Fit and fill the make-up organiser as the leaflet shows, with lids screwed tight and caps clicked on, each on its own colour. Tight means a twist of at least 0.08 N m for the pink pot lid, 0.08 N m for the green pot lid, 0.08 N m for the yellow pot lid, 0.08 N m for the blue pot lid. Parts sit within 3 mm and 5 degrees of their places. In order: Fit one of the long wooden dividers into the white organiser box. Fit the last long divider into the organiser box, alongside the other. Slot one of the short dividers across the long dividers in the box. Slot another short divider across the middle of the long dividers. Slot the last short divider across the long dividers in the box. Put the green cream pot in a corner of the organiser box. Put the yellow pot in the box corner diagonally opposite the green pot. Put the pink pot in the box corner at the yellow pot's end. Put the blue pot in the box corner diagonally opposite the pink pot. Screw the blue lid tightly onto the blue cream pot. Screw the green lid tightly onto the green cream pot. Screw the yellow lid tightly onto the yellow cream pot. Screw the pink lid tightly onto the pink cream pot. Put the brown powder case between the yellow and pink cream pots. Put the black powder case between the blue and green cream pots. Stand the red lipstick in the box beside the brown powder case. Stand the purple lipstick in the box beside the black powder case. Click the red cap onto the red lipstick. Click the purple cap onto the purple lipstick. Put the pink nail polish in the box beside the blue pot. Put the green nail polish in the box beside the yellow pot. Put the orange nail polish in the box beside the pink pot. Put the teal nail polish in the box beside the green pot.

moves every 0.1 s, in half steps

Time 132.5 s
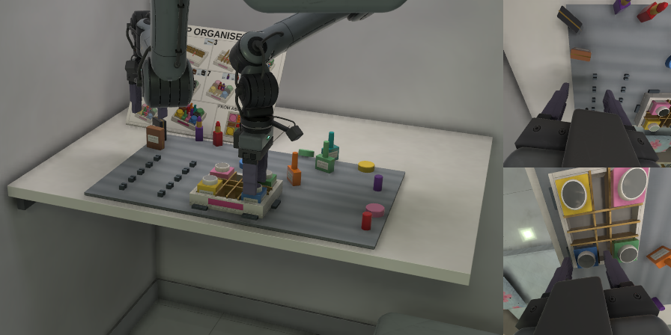C524 R507676627500600500527500596061e561580669 L443662696500600499587500451066e464613608

R496468526500470500500
R497474528499466498500
R498482530499466498500
R496488532500464500500e497468519
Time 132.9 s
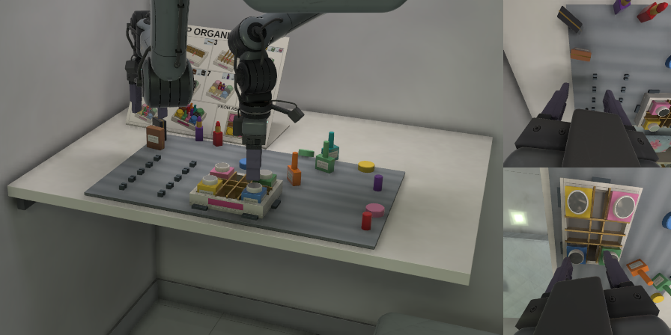C524 R507671633501600500502500600061e561574673 L443662696500600500587500451066e464613608

R497494534500464500500
R497498534500464500500
R499500535500464500500
R500500537500466500500
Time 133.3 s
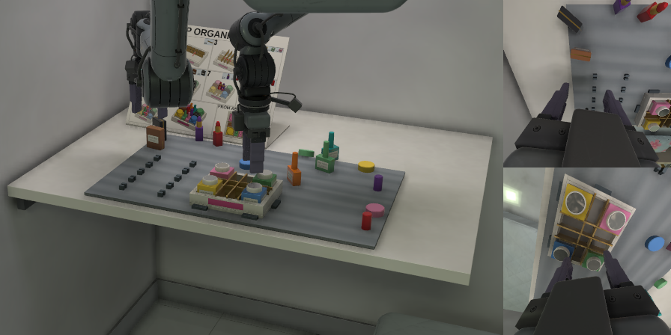C524 R506670640501600500474500597061e561568677 L443662696500600500587500451066e464613608

R497502536500466500500
R497502536500464500500
R497500536500464500500
R500500537500466500500e497474511
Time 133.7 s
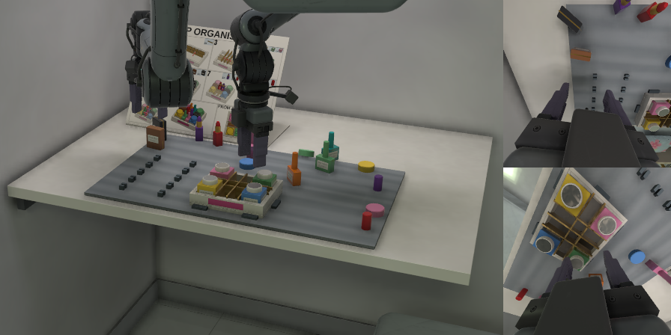C524 R506671648501600500450500586061e561564679 L443662696500600500587500451066e464613608

R499502535500466500500
R497502534500464500500
R499500535500464500500
R499500535500464500500e506488507
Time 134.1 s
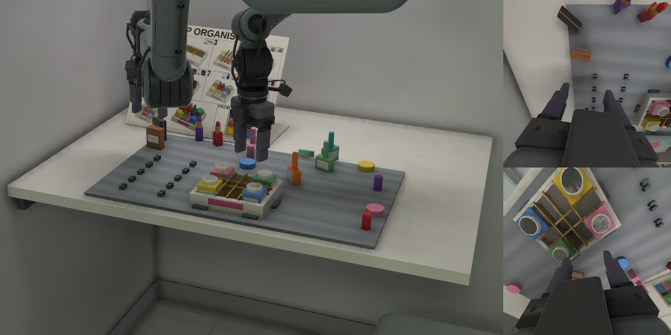C524 R505671656500600501428500569061e560559681 L443662696500600500587500451066e464613608

R499502535500464500500e512498505
R497502534500466500500
R497500536500466500500
R496500538500464500500
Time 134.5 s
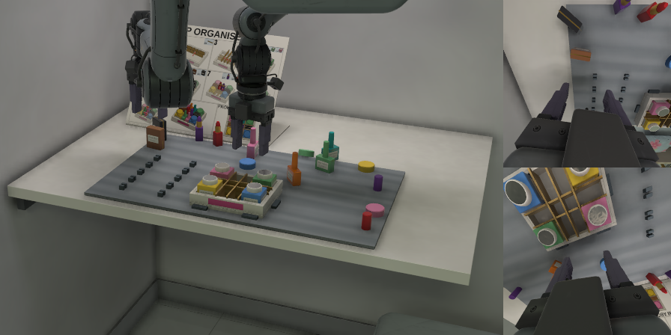C524 R505671664500600501412500548061e561557682 L443662696500600500587500451066e464614608

R498500538500464500500e505494503
R497500536500464500500e511504503
R499500535500466500500e513506503
R499500535500466500500e509504502
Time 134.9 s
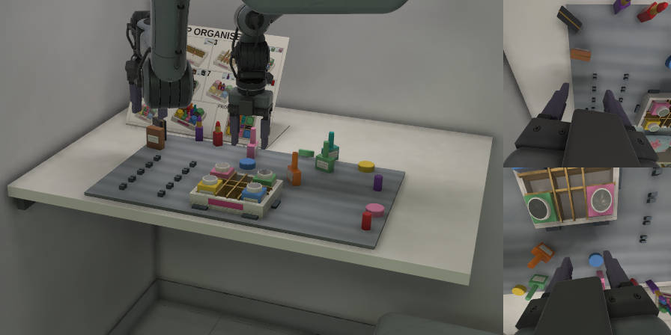C524 R505671672500600500403500522061e562557683 L443662696500600500587500451066e464614608

R497500536500464500500
R499504535500464500500e502500499
R499504533500464500500e506506498
R499508533500464500500
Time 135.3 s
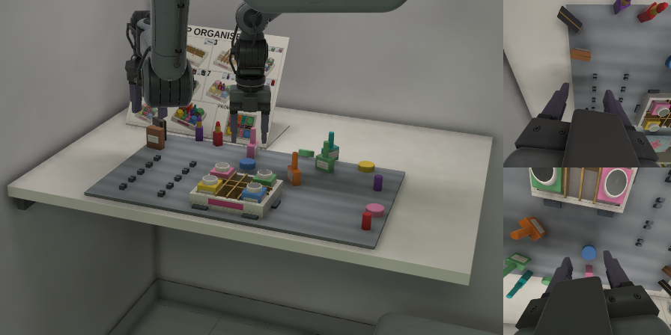C524 R504672680500600500400500495061e563557682 L443662696500600500587500451066e464613608

R497518528500464500500e495510495
R498526523501466502500e497522490
R499538511501470502500e498534484
R499544504500476500500e495540481
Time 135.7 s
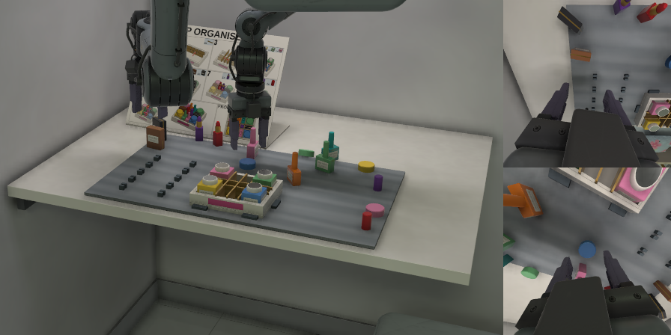C524 R504677684500600500404500473061e562562680 L443662696500600500587500451066e464613608

R500538500500484500500
R500524500500490500500e499522490
R501512502
hold
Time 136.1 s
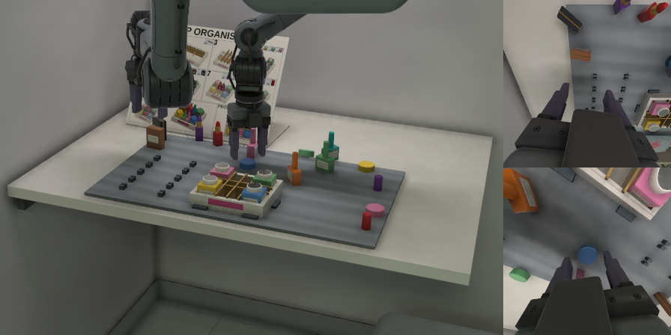C524 R504683684500600500407500464061e561567678 L443662696500600500587500451066e464614608

hold
hold
R500504500
R501508502
R500510500
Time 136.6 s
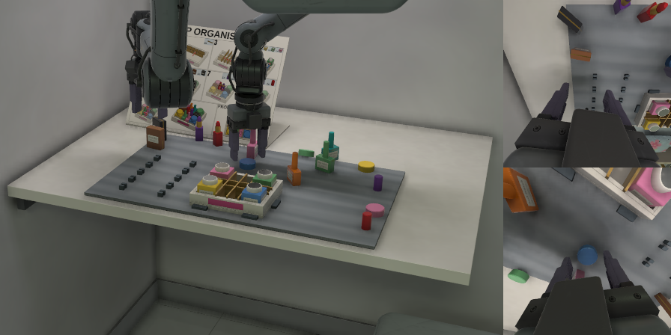C524 R504685684500600500406500465061e561568677 L443662696500600500587500451066e464614608

R498510501
R499510502
R501510502e502512491
R501512502
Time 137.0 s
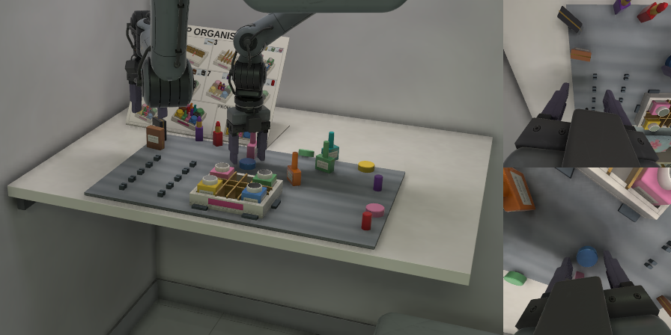C524 R504687684500600500406500465061e560570676 L443662696500600500587500451066e464613608

R500514500
R498512499
R499510498e503514495
R500510500
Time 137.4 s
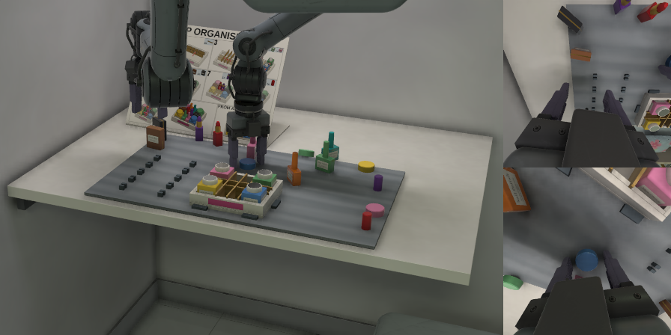C524 R504690684500600500406500465061e560572674 L443662696500600499587500451066e464613608

R501508502
hold
hold
hold
R502500499500500500460
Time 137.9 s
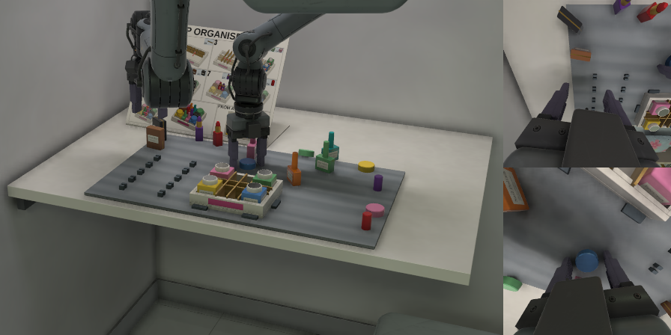C524 R504690684500600500406500465061e559573673 L443662696500600500587500451066e464613608

R500500500500500500460
R501500502500500500460
R500500500500500500460
R500500500500500500460
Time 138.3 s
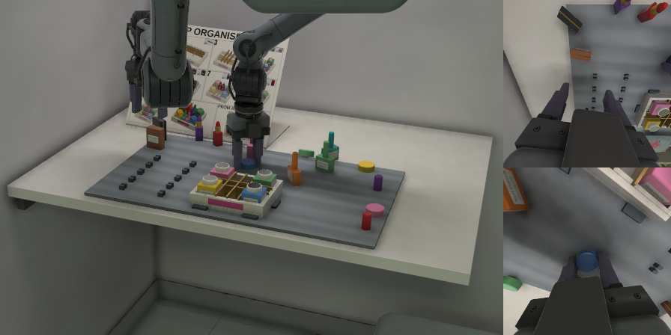C524 R504690684500600500406500465040e559573673 L443662696500600499587500451066e464613608

R500500500500500500490
R500500500500500500490
R500500500500500500490
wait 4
R500488500500496500500
R500474500500494500500
R500454500500490500500
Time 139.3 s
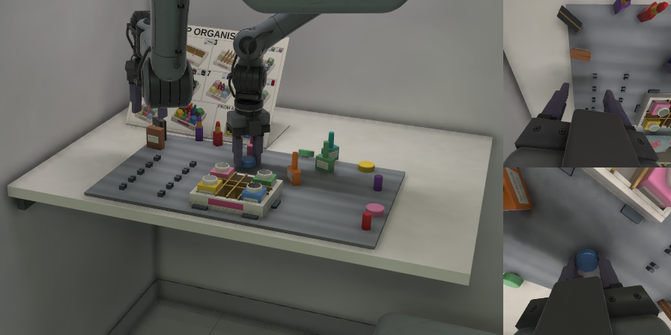C524 R504687684500600500407500462040e560571675 L443662696500600499587500451066e464613608

R500438494500484500500
R502436483500474500500
R501442471500466500500
R500456463500464500500
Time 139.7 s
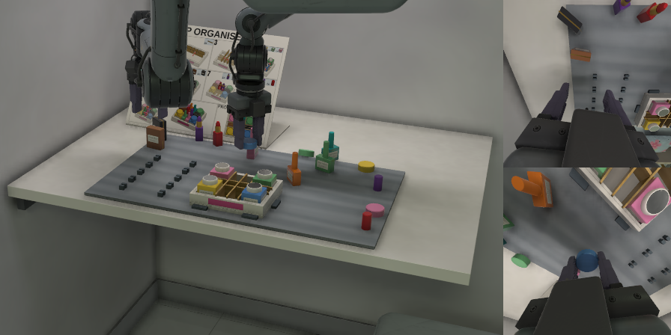C524 R504676682499600501414500449040e565562681 L443662696500600500587500451066e464613608

R500470461499464498500
R502482462499462498500
R501488465498462501500
R501494465498464501500
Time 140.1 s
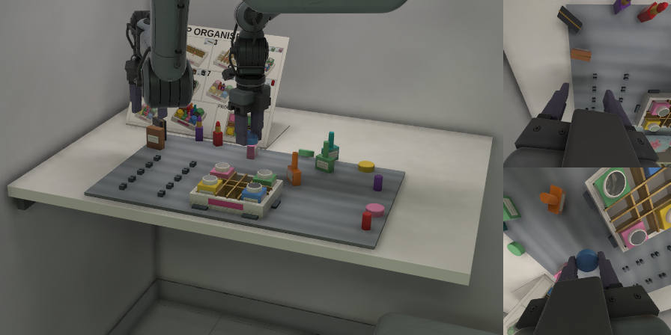C524 R504669673500600500435500424040e564558683 L443662696500600499587500451066e464613608

R501498467500464500500
R503500464500462500500
R503500464500462500500
R503500464500464500500
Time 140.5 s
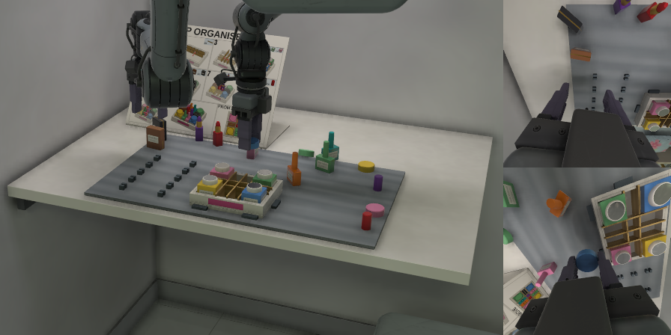C524 R505669665500600500459500409040e562556683 L443662696500600499587500451066e464613608

R501500465500464500500
R501500465500462500500e497508495
R503500466500462500500
R503500464498464501500e503518495
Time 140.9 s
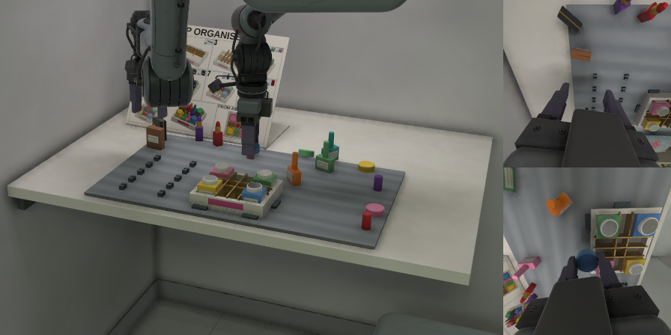C524 R505669657500600500486500401040e560557682 L443662696500600499587500451066e464613608

R501500465500464500500e500520494
R503502464500464500500
R501500465500462500500e492508494
R501500465500462500500e498516492
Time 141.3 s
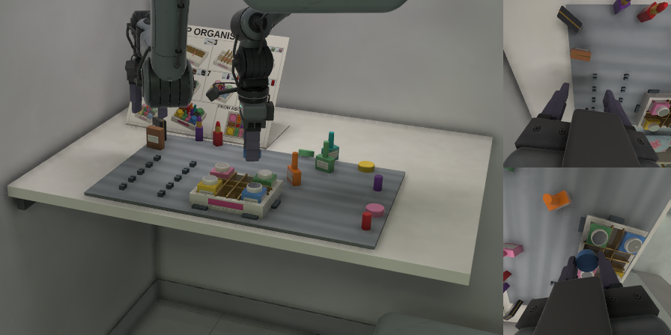C524 R506669650499600500514500401040e560560680 L443662696500600499587500451066e464613608

R503500464500464500500
R503500464500464500500e497518490
R501498467500462500500e499522490
R503500466500464500500e496518491
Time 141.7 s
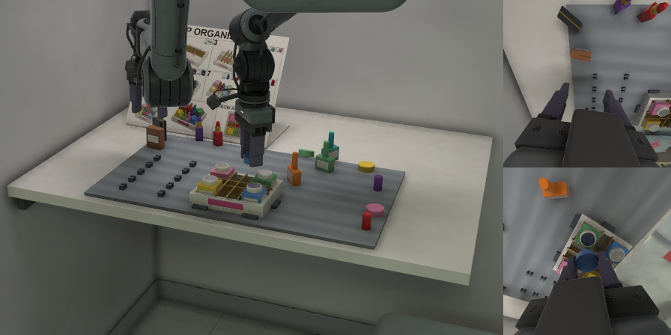C524 R506669642500600500542500409040e559563678 L443662696500600499587500451066e464613608

R501500465500464500500e495520489
R503500464499462498500
R503500464500462500500e487508489
R501500465500464500500e497520488
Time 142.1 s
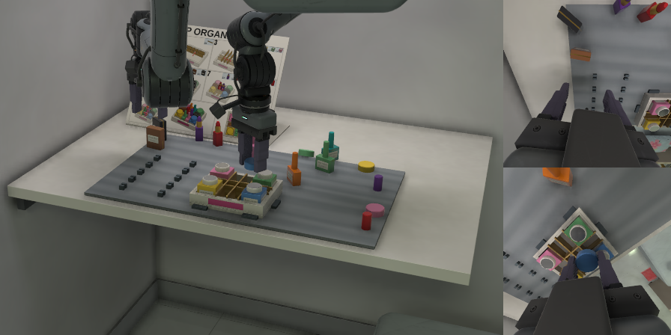C524 R507669634500600500566500425040e557566676 L443662696500600499587500451066e464613608

R503500464500464500500
R503502466500462500500e489510489
R501506471500464500500e494516487
R501512479500470500500e503526487
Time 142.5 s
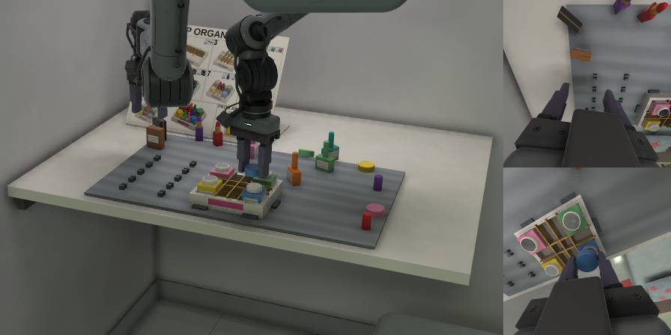C524 R507670627500600499584500446040e555570673 L443662696500600500587500451066e464613608

R501518489500476500500
R501518496500482500500e504516493
R498512501500488500500
Re507510496
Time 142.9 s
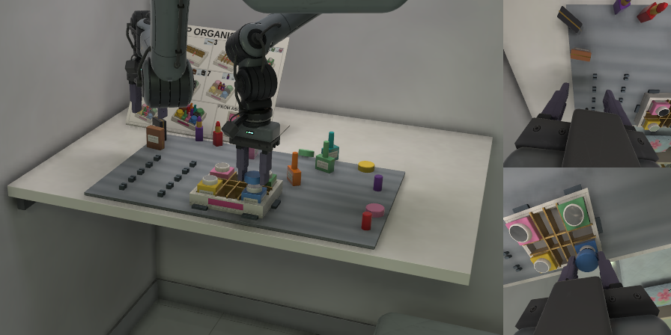C524 R507673625500600500591500459040e556574671 L443662696500600500587500451066e464613608

hold
hold
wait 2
R502502499
hold
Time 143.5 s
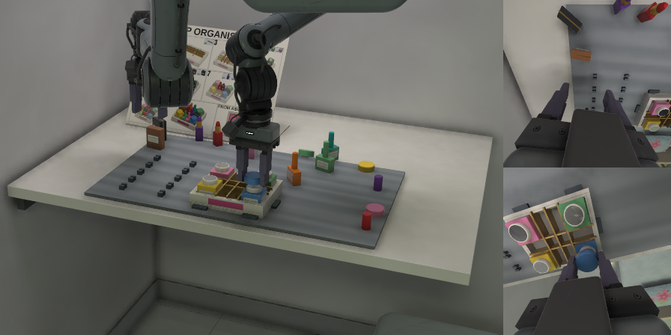C524 R507673625500600499591500459040e557575671 L443662696500600499587500451066e464613608

R502502499
R502502499
R502504499
R502506499
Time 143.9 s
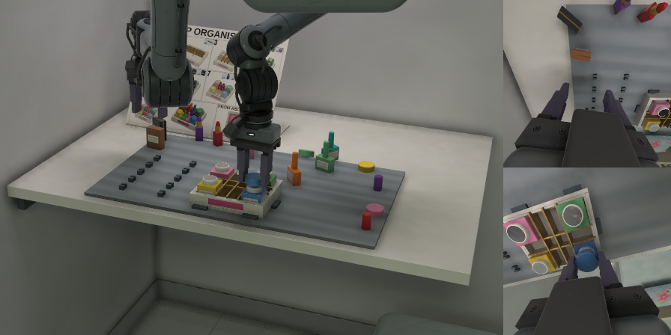C524 R507674625500600499591500459040e557575671 L443662696500600500587500451066e464613608

R500508500
R500508500
R500506500
R500506500
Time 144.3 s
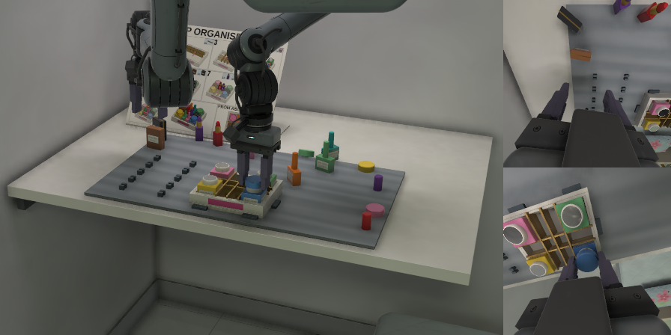C524 R507675625500600499591500459040e557575671 L443662696500600499587500451066e464613608

R500508500
R500508500e511516495
R500508500
R500506500e513516493
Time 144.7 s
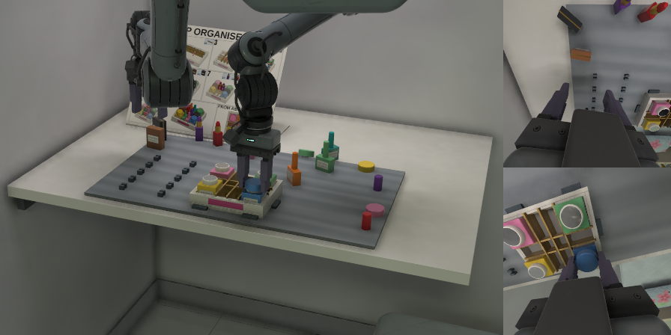C524 R507677625500600499591500459040e558578670 L443662696500600499587500451066e464613608

R500500500e500500500
hold
hold
hold
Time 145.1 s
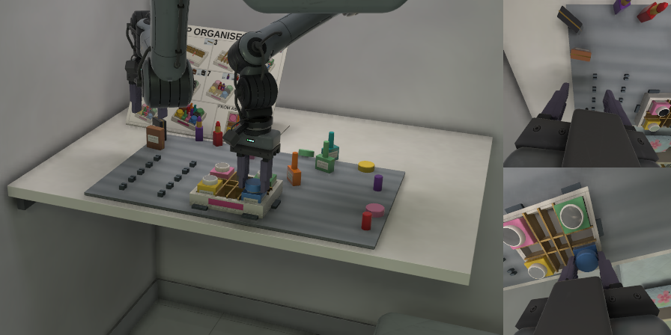C524 R507677625500600499591500459040e558578670 L443662696500600500587500451066e464613608

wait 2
R500500500500500500504
R499500498500504500500
R499502498500510500500
R500502500500518500500
R500504500500524500500
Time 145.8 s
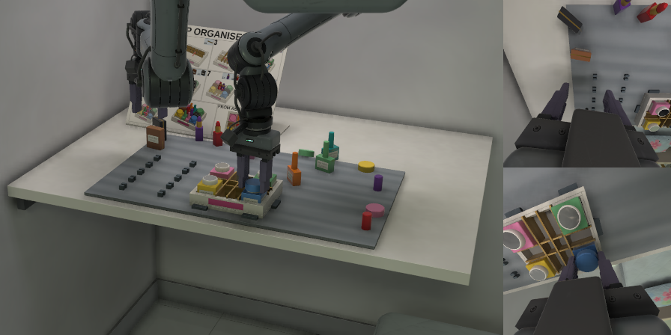C524 R507677625500600500588500452040e559579669 L443662696500600500587500451066e464613608

R500504500500530500500
R500502500500536500500
R500502500498540501500
R500502500498540501500
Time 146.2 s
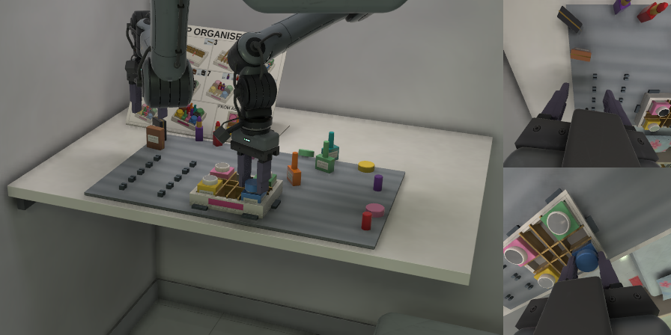C524 R507677625500600499573500431041e561581668 L443662696500600499587500451066e464613608

R500502500500538500500
R500504500500538500500
R501502502500540500500
R501502502500540500500
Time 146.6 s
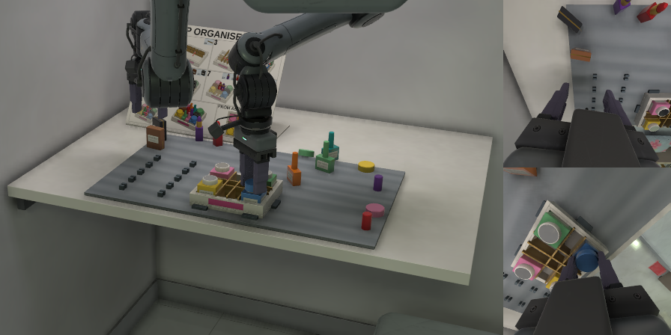C524 R507677626500600499550500413041e563584667 L443662696500600500587500451066e464613608

R500502500500540500500
R502504499500538500500
R502502499500538500500
R502502499500540500500
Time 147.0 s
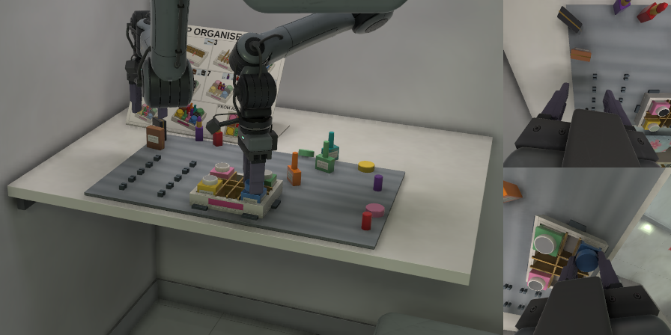C524 R507677626499600500522500403041e565587665 L443662696500600500587500451066e464613608

R502502501500540500500
R502504501500538500500
R502504501500538500500
R502502501500540500500
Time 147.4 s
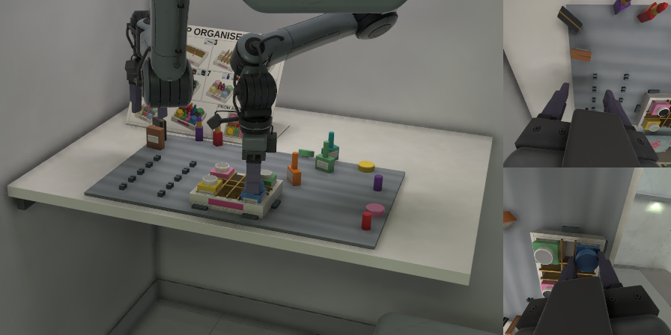C524 R507677626499600500497500400041e568589664 L443662696500600500587500451066e464613608

R502502501500540500500
R502502501499538498500
R502504501499538498500
R502504501500540500500
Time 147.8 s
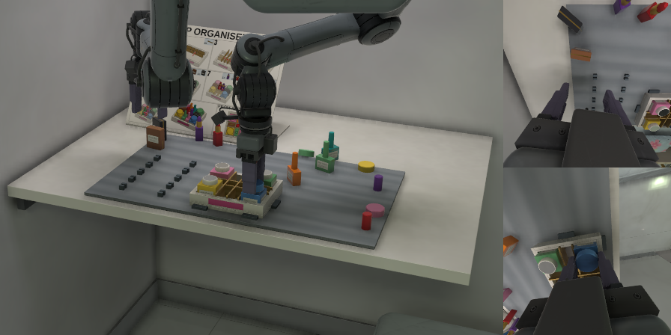C524 R507677626500600500464500407041e569592662 L443662696500600499587500451066e464613608

R502502501500540500500
R502502501500538500500
R502502501500538500500
R502502501500538500500
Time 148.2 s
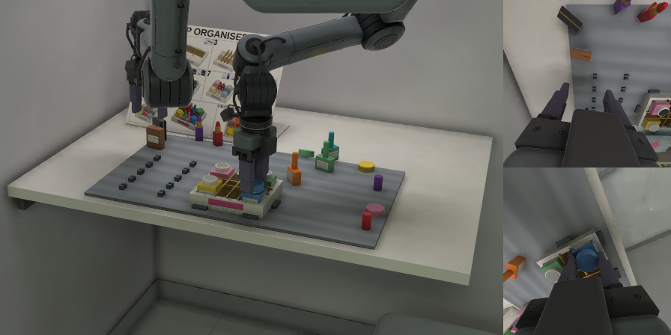C524 R507677626499600500438499421041e571594660 L443662696500600499587500451066e464613608

R502502501499538498500
R502504501499538498500
R502502499500540500500
R502502501500540500500
